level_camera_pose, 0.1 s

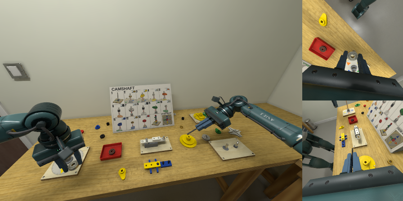R 237 348 382, -81 58 -13, -15 1 99, 4. L -280 367 215, -1 100 0, -78 -1 -62, 31. Base. Camera 1312, 0 46 89, 100 0 0
R559587346419558487485501599004 L430592304499600500422499438031 B500500500

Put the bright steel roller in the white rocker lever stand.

R559587346419558487485501599000 L440591308500600499428500430023
